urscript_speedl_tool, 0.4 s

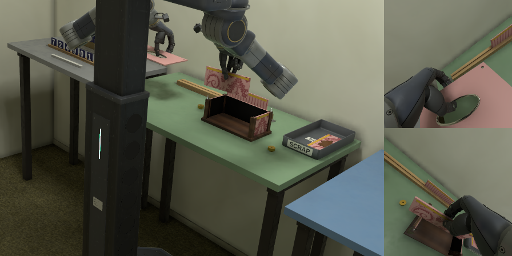R 189 576 1871, 3 100 -2, 68 -1 74, 0, tips 15 41 123, 24 52 125, 6 53 125, -10 43 56, -22 42 51. L -61 589 2156, 1 100 0, -68 0 -73, 42, tips 15 -17 124, 24 -74 125, 6 -74 125, -10 -43 56, -22 -42 51. Base. Camera 764, 4 39 92, 100 -10 0

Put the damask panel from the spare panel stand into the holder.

speedl(in_tool([-0.004, 0.000, 0.000, 0.00, 0.01, 0.00]), a=5) # right
rq_move(255) # right
set_thumb([0.000, 0.000, 0.000]) # right
set_index([0.000, 0.000, 0.000]) # right
set_middle([0.000, 0.000, 0.000]) # right
set_ring([0.000, 0.000, 0.000]) # right
set_little([0.000, 0.000, 0.000]) # right
speedl(in_tool([0.004, 0.000, -0.001, 0.00, 0.00, 0.00]), a=5) # left
rq_move(186) # left
set_thumb([0.000, 0.000, 0.000]) # left
set_index([0.000, 0.000, 0.000]) # left
set_middle([0.000, 0.000, 0.000]) # left
set_ring([0.000, 0.000, 0.000]) # left
set_little([0.000, 0.000, 0.000]) # left
set_base([-0.081, -0.147, 0.005])
